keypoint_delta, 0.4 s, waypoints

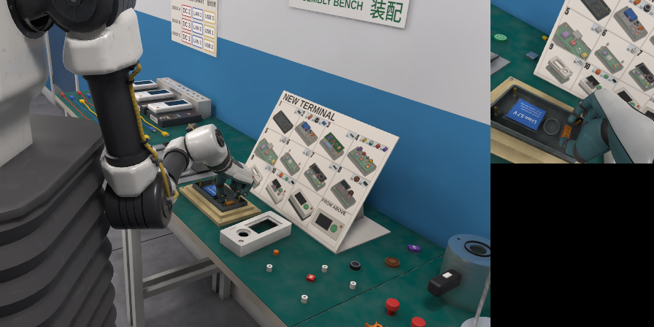R -9 585 1095, -11 98 18, 85 0 53, 16, tips 16 25 124, 16 66 126, 6 45 62, -10 43 56, -22 41 51. Base. Camera 625, 2 41 91, 100 -5 0

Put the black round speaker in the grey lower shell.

R544463467499501491506501497t499500500i499503500m500500507r500498508l500499504 B500500500
